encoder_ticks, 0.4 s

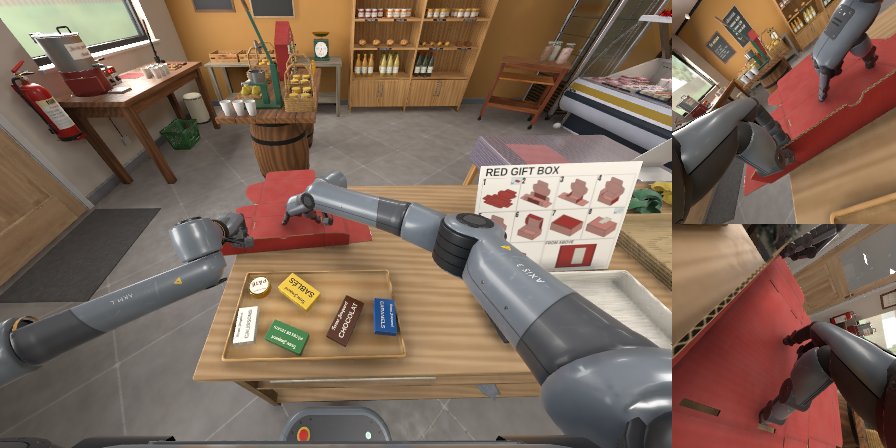R joints 71 17 -72 61 82 -39 -42, 677 119 836, 35 1 -94, 3 100 2, 72, tips 17 -13 121, 29 107 123, 6 44 75, -13 40 67. L joints 15 73 -39 127 16 -61 74, 547 266 885, 19 2 -98, -98 -12 -19, 0, tips 17 -33 123, 23 -45 123, 6 -47 124, -13 -52 119. Torso joints 624. Base. Head 0 46. Camera 126 -1 1380, 70 0 -72, 0 -100 0
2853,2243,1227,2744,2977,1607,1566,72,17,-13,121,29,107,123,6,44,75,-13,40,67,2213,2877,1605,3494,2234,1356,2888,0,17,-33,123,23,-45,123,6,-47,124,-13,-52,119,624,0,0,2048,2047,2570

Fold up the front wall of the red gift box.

2846,2226,1227,2714,2991,1612,1542,57,22,-9,122,29,108,122,6,44,75,-13,40,67,2204,2874,1605,3489,2216,1371,2894,0,22,-57,113,21,-22,109,6,-44,122,-13,-52,119,623,0,0,2048,2048,2570
